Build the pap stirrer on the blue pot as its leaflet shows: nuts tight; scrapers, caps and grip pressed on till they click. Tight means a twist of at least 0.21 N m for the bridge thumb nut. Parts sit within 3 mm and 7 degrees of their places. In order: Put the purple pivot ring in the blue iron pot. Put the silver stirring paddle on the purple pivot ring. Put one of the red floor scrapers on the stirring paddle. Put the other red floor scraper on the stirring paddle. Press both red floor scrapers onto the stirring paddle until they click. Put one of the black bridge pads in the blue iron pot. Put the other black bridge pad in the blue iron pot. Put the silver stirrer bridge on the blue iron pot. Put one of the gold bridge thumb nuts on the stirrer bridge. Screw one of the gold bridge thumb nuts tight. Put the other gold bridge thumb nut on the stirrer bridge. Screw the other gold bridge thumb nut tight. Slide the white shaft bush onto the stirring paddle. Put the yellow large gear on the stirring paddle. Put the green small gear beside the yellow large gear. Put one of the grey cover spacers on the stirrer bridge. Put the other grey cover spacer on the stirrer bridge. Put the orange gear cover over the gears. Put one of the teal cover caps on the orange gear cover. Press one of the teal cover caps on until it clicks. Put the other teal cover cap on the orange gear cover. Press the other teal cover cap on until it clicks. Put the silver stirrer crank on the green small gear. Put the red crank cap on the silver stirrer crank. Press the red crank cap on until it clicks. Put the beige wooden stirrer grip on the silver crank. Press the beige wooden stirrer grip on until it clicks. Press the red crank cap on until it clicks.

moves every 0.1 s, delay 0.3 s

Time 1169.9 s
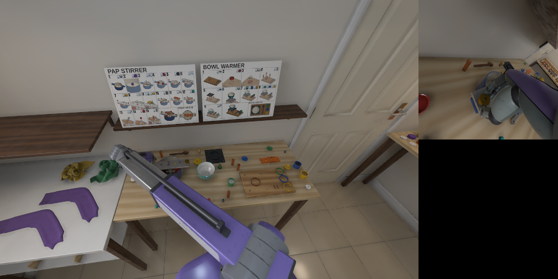C543 R409691402499600500581501558020t514530621i524565622m506564621r492528565l483531557e411637365

hold
R503498500
Rt503514496
Rt501506499i500498500r500500499
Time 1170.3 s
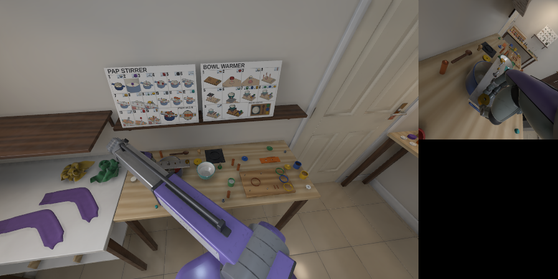C543 R409695399500600501599500517020t515530622i524565622m506563621r492528565l483531557e402641374

Rt500499500i500501500m500501500r500500499
Rr499500500
Ri500502500m500502500r499500500
Rt501501499i500502500m500502500r500500499
Rt501501499i500502500m500502500r500500499
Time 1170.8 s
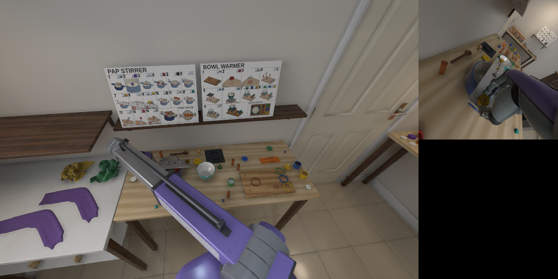C543 R409690402500600500598500518023t515527622i524566622m506564621r492528565l483531557e402637377

Ri500501500
R501499499500498500500i500499500
R501499499500483500500i500498500
R501499500500464500500
R502498499500452500500
